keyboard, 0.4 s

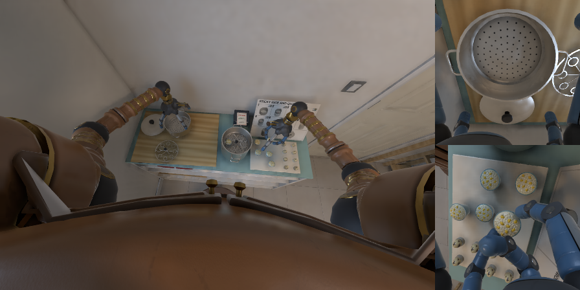R 375 923 438, -26 94 -21, 62 33 71, 96, tips 0 -141 158, 30 0 180, 0 -26 113, -31 0 180. L -309 907 612, 0 100 -1, 67 0 -74, 195, tips 0 124 169, 123 0 170, 0 -124 170, -124 0 170. Base. Camera 1050, 0 92 39, 100 0 0

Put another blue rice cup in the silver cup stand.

R> a49 r72 s13 q3 x1 L> x1
